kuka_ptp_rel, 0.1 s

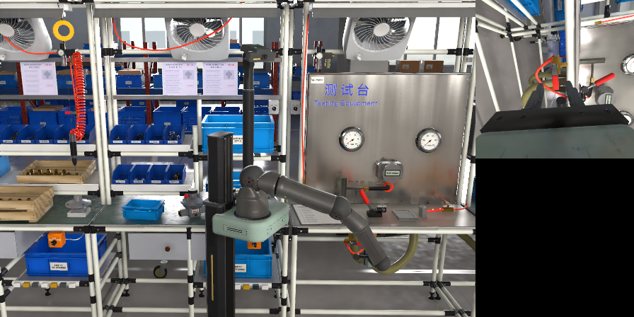R joints -12 100 29 57 45 73 -54, 418 435 677, -60 78 -16, -9 13 99, 44. Torso joints 540. Base. Camera 981 -1721 1676, -49 83 -25, 86 51 0

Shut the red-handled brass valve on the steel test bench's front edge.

; hold
